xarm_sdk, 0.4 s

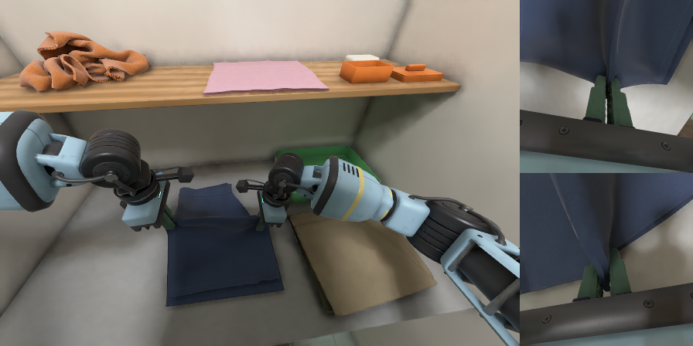R 496 -19 850, -1 29 -96, 99 10 2, 9. L 455 198 940, 9 -6 -99, -99 -10 -9, 5. Base. Head -3 42. Camera 195 -4 1324, 74 -4 -67, -5 -100 0
right.set_servo_cartesian([496.4, -19.5, 849.7, 178.7, -16.8, 96.0])
right.set_gripper_position(71)
left.set_servo_cartesian([455.5, 198.4, 940.2, -175.0, -3.8, -84.7])
left.set_gripper_position(35)
base.move(0.0, 0.0, 0.0)
head.move(-2.9, 42.1)

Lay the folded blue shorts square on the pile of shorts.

right.set_servo_cartesian([492.3, -23.0, 873.1, 177.9, -12.8, 96.1])
right.set_gripper_position(36)
left.set_servo_cartesian([455.7, 198.4, 943.4, -175.8, -3.7, -84.6])
left.set_gripper_position(0)
base.move(-0.1, 0.1, 0.0)
head.move(-3.0, 42.1)
